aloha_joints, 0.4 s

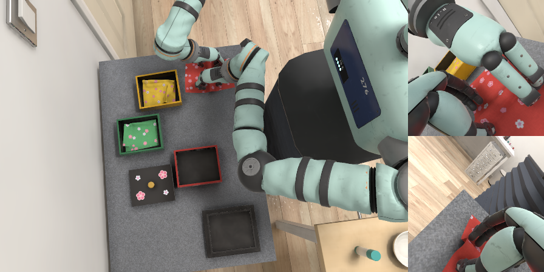R joints 45 55 -53 101 139 -127 -74, 344 -243 15, -2 0 -100, -99 16 2, 30, tips 13 18 105, 18 60 105, 4 60 105. L joints 74 -4 -88 87 57 -110 136, 354 -176 18, 3 0 -100, -99 17 -3, 29, tips 13 -19 104, 18 -60 105, 3 -61 105. Torso joints 212. Base. Camera 440 169 918, -3 -21 -98, -97 23 -2
[1.286, -0.066, -1.540, 1.520, 1.003, -1.912, 2.378, 0.36, 0.013, -0.019, 0.104, 0.018, -0.060, 0.105, 0.003, -0.061, 0.105, 0.783, 0.951, -0.922, 1.760, 2.424, -2.216, -1.299, 0.37, 0.013, 0.018, 0.105, 0.018, 0.060, 0.105, 0.004, 0.060, 0.105, 0.212, 0.000, 0.000, 0.000]

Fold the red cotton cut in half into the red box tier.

[1.287, -0.063, -1.532, 1.511, 1.005, -1.898, 2.368, 0.50, 0.013, -0.012, 0.105, 0.018, -0.066, 0.105, 0.003, -0.066, 0.105, 0.775, 0.954, -0.917, 1.771, 2.411, -2.210, -1.299, 0.37, 0.012, 0.018, 0.105, 0.018, 0.060, 0.105, 0.004, 0.060, 0.105, 0.212, 0.000, 0.000, 0.000]
